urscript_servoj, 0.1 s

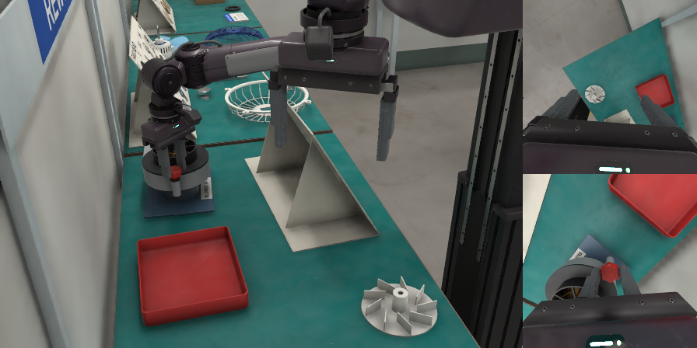R joints 11 6 15 74 -36 -86 73, 491 -311 904, 0 0 -100, 79 61 0, 34. L joints 130 62 -124 136 -79 14 -145, 343 237 1208, 0 0 -100, 82 -57 0, 110. Torso joints 945. Base. Camera 562 795 1514, -20 -84 -50, -97 26 -4
servoj([0.1989, 0.1003, 0.2570, 1.2896, -0.6302, -1.4959, 1.2678]) # right
rq_move(175) # right
servoj([2.2705, 1.0815, -2.1599, 2.3710, -1.3784, 0.2450, -2.5328]) # left
rq_move(0) # left
set_torso([0.945])
set_base([0.000, 0.000, 0.0000])

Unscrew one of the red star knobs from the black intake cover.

servoj([0.2424, 0.1535, 0.2330, 1.2215, -0.8617, -1.4568, 1.0609]) # right
rq_move(255) # right
servoj([2.2678, 1.0792, -2.1612, 2.3665, -1.3766, 0.2437, -2.5355]) # left
set_base([0.000, 0.000, 0.0004])
